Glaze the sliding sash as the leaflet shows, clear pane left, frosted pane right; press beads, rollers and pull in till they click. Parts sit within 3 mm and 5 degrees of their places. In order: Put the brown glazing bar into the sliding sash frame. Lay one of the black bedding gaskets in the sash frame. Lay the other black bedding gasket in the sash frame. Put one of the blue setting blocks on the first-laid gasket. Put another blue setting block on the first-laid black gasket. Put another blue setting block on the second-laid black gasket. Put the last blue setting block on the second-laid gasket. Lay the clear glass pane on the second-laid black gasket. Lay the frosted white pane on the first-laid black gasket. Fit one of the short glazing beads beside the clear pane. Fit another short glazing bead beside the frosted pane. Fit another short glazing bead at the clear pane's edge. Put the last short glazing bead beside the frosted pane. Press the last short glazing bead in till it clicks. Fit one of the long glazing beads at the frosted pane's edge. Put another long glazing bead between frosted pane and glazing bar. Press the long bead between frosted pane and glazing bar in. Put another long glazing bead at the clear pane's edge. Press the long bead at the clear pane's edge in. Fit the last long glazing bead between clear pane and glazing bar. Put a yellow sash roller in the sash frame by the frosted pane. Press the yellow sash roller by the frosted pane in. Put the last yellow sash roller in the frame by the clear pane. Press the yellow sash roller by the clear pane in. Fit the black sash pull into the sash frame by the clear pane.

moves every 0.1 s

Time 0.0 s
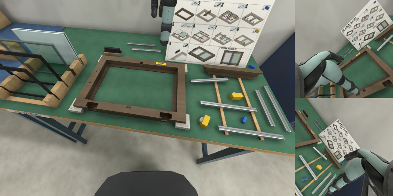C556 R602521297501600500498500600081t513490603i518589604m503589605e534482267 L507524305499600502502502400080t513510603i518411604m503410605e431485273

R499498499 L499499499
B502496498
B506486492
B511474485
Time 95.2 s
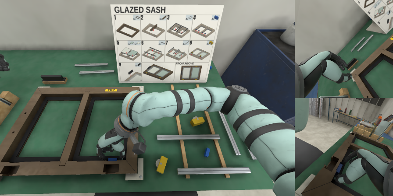C556 R473602262503590457400504501025t513513604i513565605m506536558e566577297 L399557311500600502501502400020t513477605i518444605m504445606e371518218

Rm500500505
hold
hold
hold
R501498499m500500501
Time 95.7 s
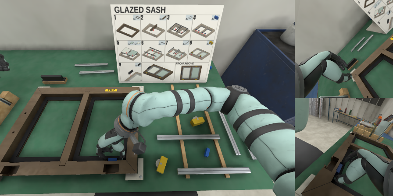C556 R473602262503590457400504501025t513513604i513565605m506536562e566577297 L399557311500600502501502400020t513477605i518444605m504445606e371518218

R501494501
R500489503
R500488504
R500489503
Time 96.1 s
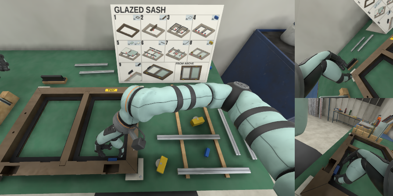C556 R473598264503590457400504501025t513513604i513565605m506536562e565574299 L399557311500600502501502400020t513477605i518444605m504445606e371518218

R501493501e499499501
Re499502500
hold
hold
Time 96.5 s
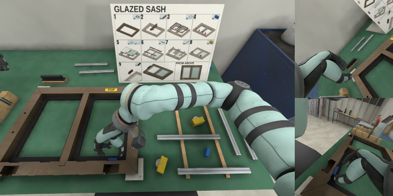C556 R473597264503590457400504501025t513513604i513565605m506536562e565573299 L399557310500600502501502400020t513477605i518444605m504445606e371518217

R510495502502502500500t500499500i500502500
R520491506503503500500
R528491514504503500500
R533494522504502499500
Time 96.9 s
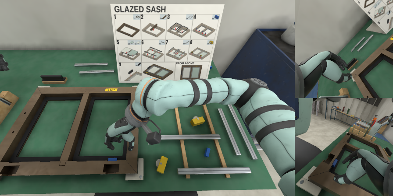C556 R483595269501592461400504506027t513512604i513567605m506536562e574570299 L399557310500600502501502400020t513477605i518444605m504445606e371518217

R535496525504502499500
R535498525505503499500e536495488
R535497526505503499500e535494487
R535496526505502499500e533492486
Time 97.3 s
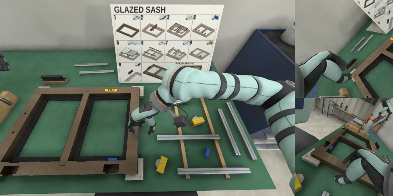C556 R496594280501594467401504510027t513512604i513567605m506536562e590567294 L399557311500600502501502400020t513477605i518444605m504445606e371518217

R535495526505502498500e531491486
R536495526505502498500
R535496526505502499500
R535496527505503499500
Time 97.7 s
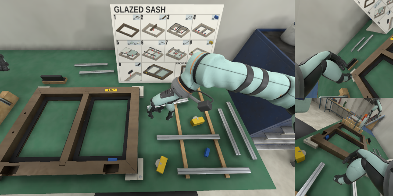C556 R513592293501597475401504514027t513512604i513567605m506536562e604563286 L399557311500600502501502400020t513477605i518444605m504445606e371518217

R535496527505503499500
R535496527505503499500
R534496527505503499500
R532495527505502499500
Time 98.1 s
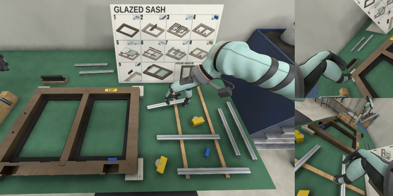C556 R528591306501598483402504519027t513512604i513567605m506536562e613559278 L399557311500600502501502400020t513477605i518444605m504445606e371518217

R532495527505502498500
R534495527506503498500
R534496527506503499500
R534495526505503499500
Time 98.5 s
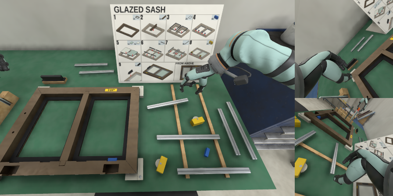C556 R543590319502600490403504523027t513512604i513567605m506536562e618556273 L399557311500600502501502400020t513477605i518444605m504445606e371518217

R533495526505503499500
R532495527506503499500
R532496526506503499500
R532496525505502499500
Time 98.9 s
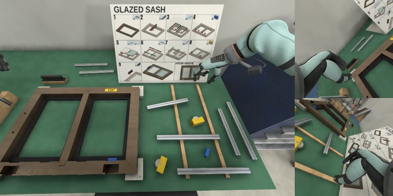C556 R558588331502600498404503527027t513512604i513567605m506536562e621555270 L399557311500600502501502400020t513477605i518444605m504445606e371518217

R534496525505502499500
R535495526506503499500
R534494526506503498500
R533493526505503498500
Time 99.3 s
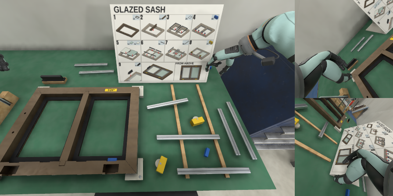C556 R573586343504600506405502531027t513512604i513567605m506536562e620555270 L399557311500600502501502400020t513477605i518444605m504445606e371518217

R532494526505503499500
R531494526506503499500
R531496527506503498500
R530498529505502498500
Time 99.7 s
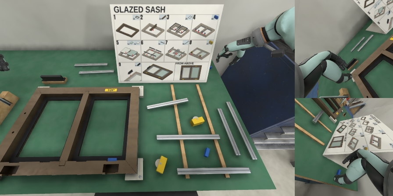C556 R588585356505599513406500535027t513512604i513567605m506536562e618555274 L399557311500600502501502400020t513477605i518444605m504445606e371518217

R530498530506502497500
R526500529506502497500
R506510522506497498500
R484519513506492498500
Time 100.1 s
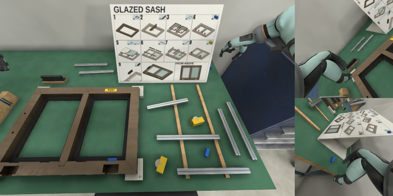C556 R595587366507598519406500534027t513512604i513567605m506536562e610556282 L399557310500600502501502400020t513477605i518444605m504445606e371518217

R473523508506490498500
R470523506505490498500
R475517504503492499500
R484510501502494500500
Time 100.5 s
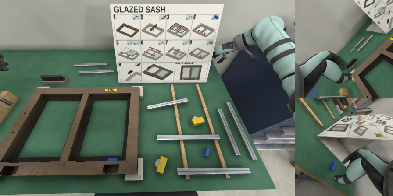C556 R583598370505596527402500519027t513512604i513567605m506536562e605562285 L399557310500600502501502400020t513477605i518444605m504445606e371518217

R492504499502497500500
hold
R500498499500500500500
R500498499
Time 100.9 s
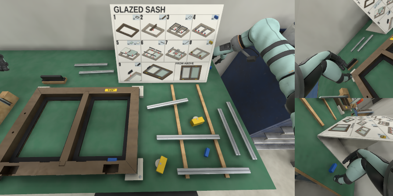C556 R582599370505596528402500517027t513512604i513567605m506536562e604563286 L399557310500600502501502400020t513477605i518444605m504445606e371518217

R500499498
R500504496500498500500
R500508494499497500500
R500510495499498500500
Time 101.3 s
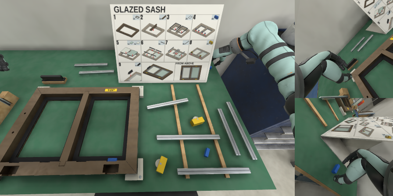C556 R582602369504596527401500515027t513512604i513567605m506536562e604565285 L399557310500600502501502400020t513477605i518444605m504445606e371518217

R501510497499499500500t500503500i500498500
R501506498500500500500t500509500i500492500
R500501498502500500500t500512500i500488500
Rt500511500i500489500
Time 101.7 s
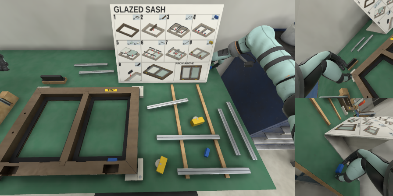C556 R582604368504596528401500514015t513520605i513559605m506536562e605566284 L399557310500600502501502400020t513477605i518444605m504445606e371518217

Rt500511500i501489500
Rt501502499i501497499
Rt501508497i502491497m500500498
Rt501514495i502486495m500500497
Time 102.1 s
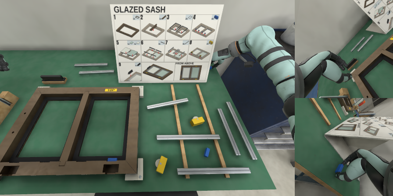C556 R582604368504596528401500514013t513521604i513557605m506536562e605567284 L399557310500600502501502400020t513477605i518444605m504445606e371518217

Rt501516495i502486495
Rt501517496i502485496m500500497
Rm500500497
hold
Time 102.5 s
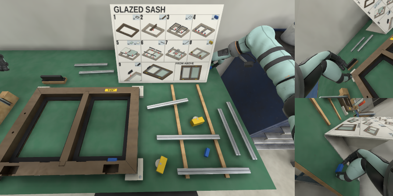C556 R582604368504596528401500514012t513522604i513557605m506537558e605567284 L399557310500600502501502400020t513477605i518444605m504445606e371518217

Rt502515495i502484495m500500497
hold
R500498498
Rm500500498
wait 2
Rm500501499
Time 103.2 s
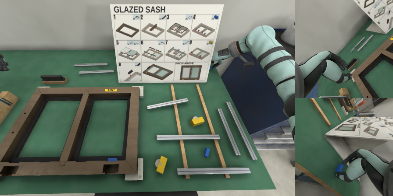C556 R582604368504596528401500514012t513522604i514557605m506537554e605567284 L399557310500600502501502400020t513477605i518444605m504445606e371518217

R502498494499499500500
R506498484496498500500
R511496474494496501500
R515493465492494501500
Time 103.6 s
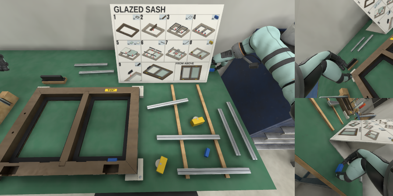C556 R584604364503597525401501512013t513522604i514557605m506538553e609566281 L399557310500600502501502400020t513477605i518444605m504445606e371518217

R508492461491494501500
R494492462491495501500
R481492465493496501500
R471492469495497501500
